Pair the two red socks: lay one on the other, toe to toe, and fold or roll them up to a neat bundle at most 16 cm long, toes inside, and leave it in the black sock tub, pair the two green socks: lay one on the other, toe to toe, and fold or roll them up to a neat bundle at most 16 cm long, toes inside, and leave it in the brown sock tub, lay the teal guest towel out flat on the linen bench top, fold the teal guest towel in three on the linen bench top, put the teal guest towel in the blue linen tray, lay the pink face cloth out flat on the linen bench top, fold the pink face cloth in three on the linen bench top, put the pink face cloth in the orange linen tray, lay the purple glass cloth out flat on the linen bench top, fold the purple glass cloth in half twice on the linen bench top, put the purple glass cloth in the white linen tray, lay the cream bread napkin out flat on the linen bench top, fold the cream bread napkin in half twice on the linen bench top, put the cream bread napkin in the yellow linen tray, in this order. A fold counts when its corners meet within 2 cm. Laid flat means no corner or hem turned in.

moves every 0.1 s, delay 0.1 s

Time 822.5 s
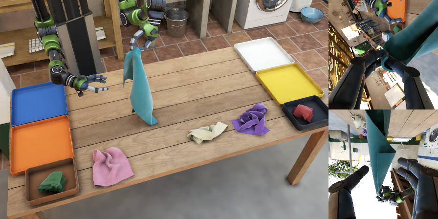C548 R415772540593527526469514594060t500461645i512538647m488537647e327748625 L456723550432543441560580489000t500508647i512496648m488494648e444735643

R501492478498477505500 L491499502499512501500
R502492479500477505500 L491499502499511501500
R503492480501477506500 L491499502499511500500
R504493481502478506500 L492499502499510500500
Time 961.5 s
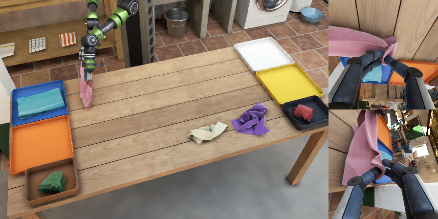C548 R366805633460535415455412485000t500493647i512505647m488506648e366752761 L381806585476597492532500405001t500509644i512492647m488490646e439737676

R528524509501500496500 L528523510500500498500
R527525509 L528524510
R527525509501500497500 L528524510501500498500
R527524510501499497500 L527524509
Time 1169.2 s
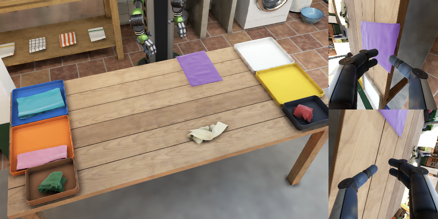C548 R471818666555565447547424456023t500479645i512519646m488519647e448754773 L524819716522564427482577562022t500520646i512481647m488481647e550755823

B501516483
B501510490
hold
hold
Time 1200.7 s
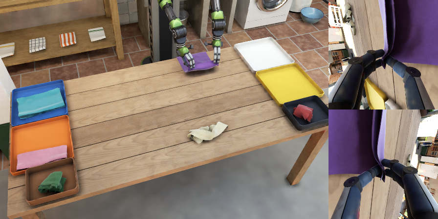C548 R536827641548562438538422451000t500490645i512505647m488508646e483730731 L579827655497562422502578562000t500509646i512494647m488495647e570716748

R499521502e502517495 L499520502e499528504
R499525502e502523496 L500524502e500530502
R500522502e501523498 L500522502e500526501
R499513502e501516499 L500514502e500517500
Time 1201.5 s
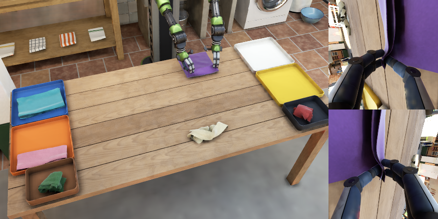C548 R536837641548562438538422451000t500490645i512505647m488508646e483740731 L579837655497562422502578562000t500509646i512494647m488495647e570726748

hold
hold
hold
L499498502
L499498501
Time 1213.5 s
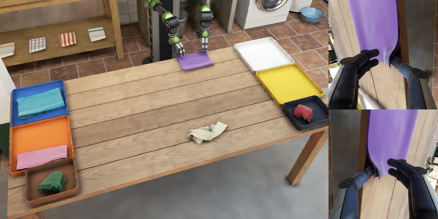C548 R521840688542573446544432442021t500480645i512518646m488518646e460765779 L563840702497573432503568573020t500519646i512482647m488483646e559765811

L500499501
hold
R499499502 L500499502
R497499505 L499498506
R495499510 L498498511
R492498517 L497497519
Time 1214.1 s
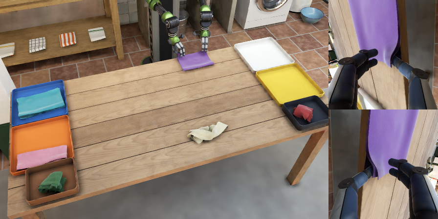C548 R521840689542573446544432442022t500480645i512519646m488519646e460765779 L564840702497573432503568573022t500520646i512481647m488481647e559765811

R490496523 L496497525499500500500
R488494527499500499500 L495495528
R488493527498500499500 L494494530498500500500
R489489526496500498500 L494490528495501500500
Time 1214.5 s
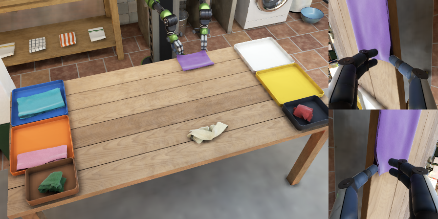C548 R518839695542573446544432442022t500480645i512519646m488519646e456766785 L562839709497573432503568573022t500520646i512481647m488481647e559766818

R492485523495500496500 L494486524493501500500
R494485518495500496500 L495485518493500500500
R496487512496500497500 L496487512495500500500
R498492507 L497492507
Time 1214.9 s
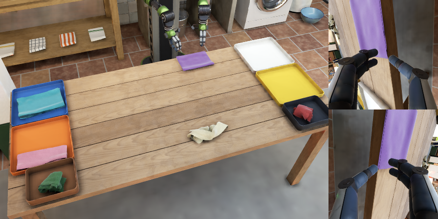C548 R515835702544569443542428445022t500480645i512519646m488519646e450766794 L560835717497569428503573569022t500520646i512481647m488481647e558766829

hold
hold
L500499501
hold
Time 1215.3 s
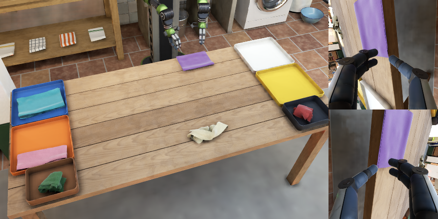C548 R514833703545567441541426447022t500480645i512519646m488519646e448766796 L560833718497567426503574567022t500520646i512481647m488481647e558766832

hold
Lt500518500i500510500m500509500
Lt500528503
Lt500528502i500508500
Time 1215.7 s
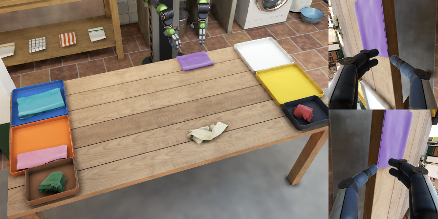C548 R514833704545567441541426447022t500480645i512519646m488519646e448766796 L560833718497567426503574567027t500529646i512485647m488484647e558766832

Lt500528499
Lt500528495
Lt500524495
Lt500518496
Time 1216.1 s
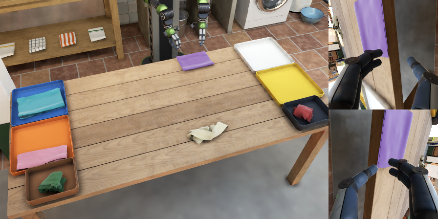C548 R514833703545567441541426447022t500480645i512519646m488519646e448766796 L560833718497567426503574567058t500565645i512490647m488490647e558766832

Lt500513496
Lt500512496
Lt500511495
Lt500510496
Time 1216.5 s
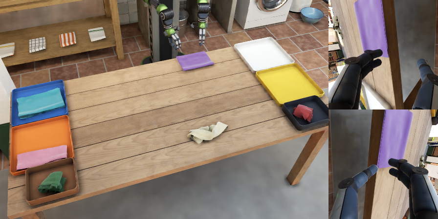C548 R514833703545567441541426447022t500480645i512519646m488519646e448766796 L560833718497567426503574567076t500583640i512490647m488490647e558766832

Lt500509495
Lt500509495
hold
Rt500488500i500491500m500491500 Lt500504497
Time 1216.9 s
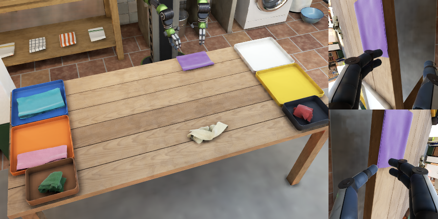C548 R514833703545567441541426447022t500480645i512519646m488519646e448766796 L560833718497567426503574567088t500595634i512490647m488490647e558766832

Rt500477502m500490500
Rt500472502i500492500
Rt500473500m500496500
Rt500472497
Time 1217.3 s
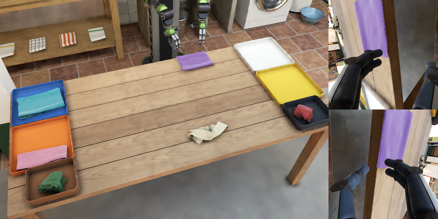C548 R514833703545567441541426447038t500456648i512511647m488510647e448766796 L560833718497567426503574567090t500597632i512490647m488490647e558766832

Rt500476496
Rt500481496
Rt500485496
Rt500488497
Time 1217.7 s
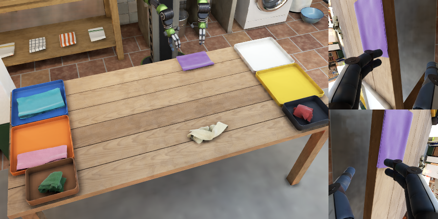C548 R514833703545567441541426447065t500428643i512510647m488510647e448766796 L560833718497567426503574567090t500597632i512490647m488490647e558766832

Rt500490497
Rt500490496
Rt500490495
Rt500490495
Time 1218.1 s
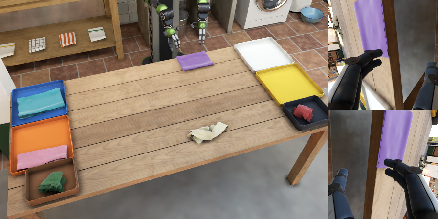C548 R514833703545567441541426447078t500415639i512510647m488510647e448766796 L560833718497567426503574567090t500597632i512490647m488490647e558766832

Rt500492495
Rt500493496
R500499500
R502500496499500499500 L501500496499500500500
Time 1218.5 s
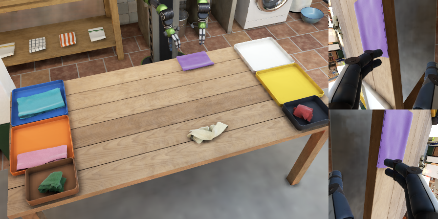C548 R514833703545567441541426447089t500404633i512510647m488510647e448766796 L560833718497567426503574567090t500597632i512490647m488490647e558766832

R504501492 L502501491498500500500
R506504486498500498500 L503504484497500501500
R508506481497500498500 L503507480497500501500
R509510479496500497500 L504510477496500500500
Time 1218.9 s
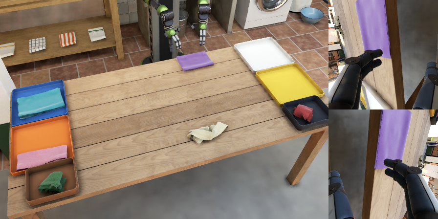C548 R516834700546566440540425448090t500403632i512510647m488510647e450766795 L561834715497566425503575566090t500597632i512490647m488490647e558766830

R508513479496500497500 L505513478496500500500
R507516480 L506515479496500500500
R505518482498500499500 L505518482
R504519486 L504519486
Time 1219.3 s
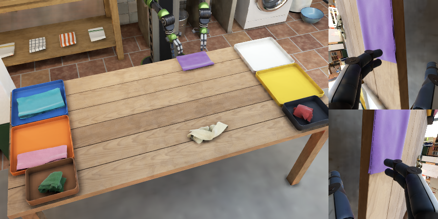C548 R519839693548562438538422450090t500403632i512510647m488510647e453766790 L562838707497562422502578562090t500597632i512490647m488490647e558766824

R503520491 L503520491
R502517496 L502517496
R501514499 L501514499
R500508500 L500508500
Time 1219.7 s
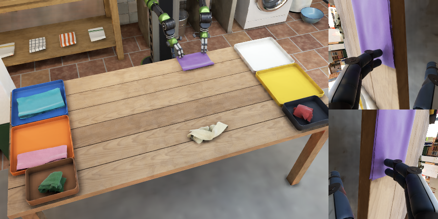C548 R520845690548562438538421451090t500403632i512510647m488510647e456766785 L563845704497562421502579562090t500597632i512490647m488490647e559766818

hold
hold
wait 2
R500502501 L499501501
R500503501 L499502501
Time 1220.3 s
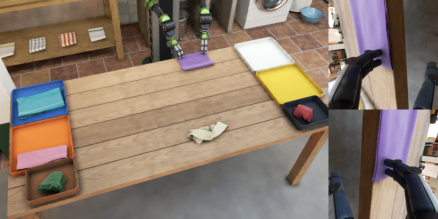C548 R520846690548562438538421451090t500403632i512510647m488510647e457766784 L563846704497562422502579562090t500597632i512490647m488490647e559766817

hold
L500501500
L500501500
hold
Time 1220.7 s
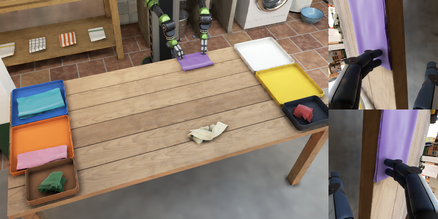C548 R520847690548562437538421451091t500403632i512510647m488511647e457766784 L563847704497562421502579562090t500597632i512490647m488490647e559766817

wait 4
R499501502 L499500502
R499501504 L499500503
R498501506 L498500505
R498501507 L498500507
R498501507 L498500507
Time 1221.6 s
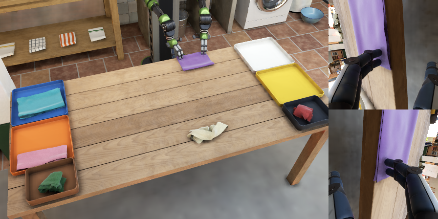C548 R520847691548562437538421451092t500403632i512511647m488512647e457766784 L563847704497562421502579562091t500597632i512489647m488490647e559766817

R498501507 L498500506
hold
hold
hold
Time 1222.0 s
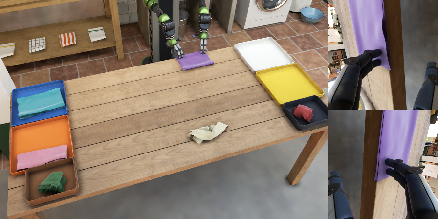C548 R519847692548562437538421451092t500403632i512512647m488512648e456766786 L563847706497562421502579562091t500597632i512488647m488489647e559766819

hold
R499501502 L499500502
R498501504 L499500504
R497500506 L499500505
R497500507 L498500507
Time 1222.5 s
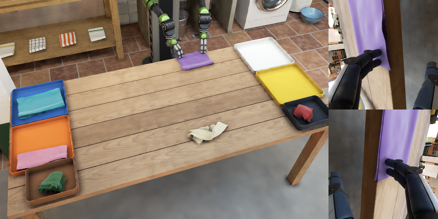C548 R519847692548562437538421451093t500403632i512512647m488513648e456766786 L562847706497562421502579562091t500597632i512488647m488489647e559766819

R497500508 L498500508
R497500508 L498500508
R497500507 L499500506
R497500505 L499500505
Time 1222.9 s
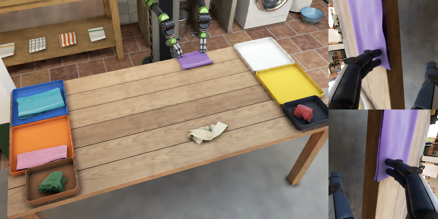C548 R518847694548562438538421451092t500403632i512512647m488513648e454766788 L562847708497562421502579562091t500597632i512488647m488489647e558766821

hold
hold
hold
hold
Lt500490507
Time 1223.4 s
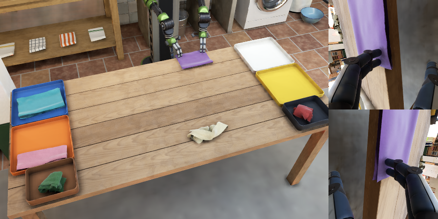C548 R518847695548562438538421451092t500403632i512512647m488512648e454766789 L562847710497562421502579562091t500597632i512488647m488489647e558766822

Lt500478513
Lt500484509
Lt500476510
Lt500472509
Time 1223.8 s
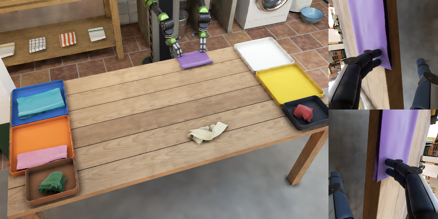C548 R518847695548562438538421451092t500403632i512512647m488512648e454766789 L562847710497562421502579562073t500579643i512488647m488489647e558766822

Lt500472507
Lt500471504
Lt500471501
Lt500471498
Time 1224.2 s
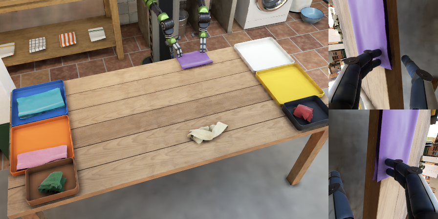C548 R518847695548562438538421451092t500403632i512512647m488512648e454766789 L562847710497562421502579562039t500545652i512488647m488489647e558766822

Lt500474496
Lt500480494
hold
hold
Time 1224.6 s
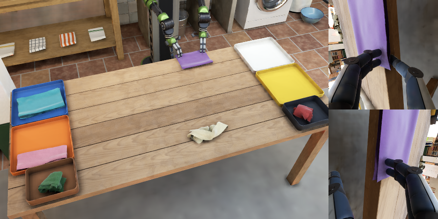C548 R518847695548562438538421451092t500403632i512512647m488512648e454766789 L562847710497562421502579562009t500515647i512488647m488489647e558766822

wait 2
Rt500502501
Rt500515509
Rt500514509
Rt500519510
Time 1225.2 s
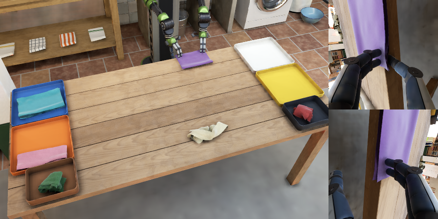C548 R518847695548562438538421451085t500410637i512512647m488512648e454766789 L562847710497562421502579562007t500512646i512488647m488489647e558766822

Rt500527511
Rt500528509
Rt500528506
Rt500529503
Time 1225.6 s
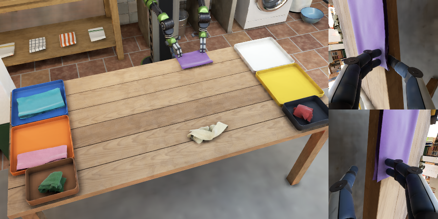C548 R518847695548562438538421451055t500440650i512512647m488512648e454766789 L562847710497562421502579562007t500512646i512488647m488489647e558766822

Rt500529500
Rt500528498
Rt500526495
Rt500519495
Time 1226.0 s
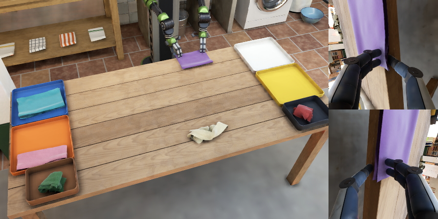C548 R518847695548562438538421451021t500474650i512512647m488512648e454766789 L562847710497562421502579562007t500512646i512488647m488489647e558766822

hold
hold
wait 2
R500499502t500507499i500493499m500492499 L500498501t500494499i500507499m500506499
R499497502 L500497502
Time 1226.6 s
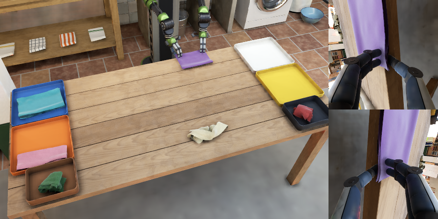C548 R518847695548562438538421451008t500487646i512512647m488513648e454766789 L562847710497562421502579562007t500512646i512488648m488489647e558766822

R499496503t500507499m500497499 L499495503t500494500i500508499
R499496503t500506498i500494498m500493498 L499495503t500498499i500504498m500502499
Rt500510496i500491497m500490496 Lt500494497i500507497m500505498
Rt500511495i500490496m500488496 Lt500490495i500509496m500508497
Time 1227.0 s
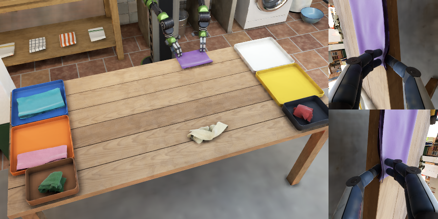C548 R517846696548562438538421451004t500490647i512511648m488512648e453766789 L561846710497562422502579562003t500511647i512490648m488490647e558766823

R500498501 L500499501t500489496i500510497m500509497
Lt500490496
hold
hold
R500493501 L500492501499500500500
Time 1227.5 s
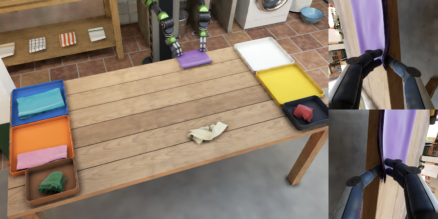C548 R517845696548562438538421451003t500491646i512511648m488511648e453766790 L561845710497562421502579562001t500509646i512490648m488491647e558766824

R500484500499500499500 L500484500
R501473499498500498500m500490496 L500472498497500500500i500509496
R502464496497500498500 L500464496496500500500
R503460493496500497500 L501459493495500500500
